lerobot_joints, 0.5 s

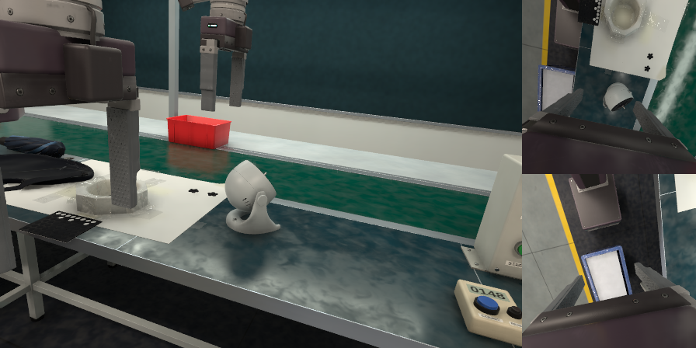R joints -29 42 89 0 49 29, 435 19 205, 0 0 -100, 0 100 0, 110. L joints 36 29 96 0 55 -36, 378 419 271, 0 0 -100, 0 100 0, 110. Torso joints 730. Camera 655 -165 335, -29 91 -30, 94 33 9
{"right_j1.pos": -28.8, "right_j2.pos": 41.8, "right_j3.pos": 89.5, "right_j4.pos": 0.0, "right_j5.pos": 48.7, "right_j6.pos": 28.8, "right_grip.pos": 100, "left_j1.pos": 36.1, "left_j2.pos": 28.8, "left_j3.pos": 96.4, "left_j4.pos": 0.0, "left_j5.pos": 54.7, "left_j6.pos": -36.0, "left_grip.pos": 100, "t1.pos": 730.0}

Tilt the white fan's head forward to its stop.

{"right_j1.pos": -29.0, "right_j2.pos": 40.0, "right_j3.pos": 92.7, "right_j4.pos": 1.1, "right_j5.pos": 45.3, "right_j6.pos": 23.1, "right_grip.pos": 100, "left_j1.pos": 32.9, "left_j2.pos": 28.6, "left_j3.pos": 99.6, "left_j4.pos": -5.4, "left_j5.pos": 50.2, "left_j6.pos": -32.2, "left_grip.pos": 100, "t1.pos": 730.0}
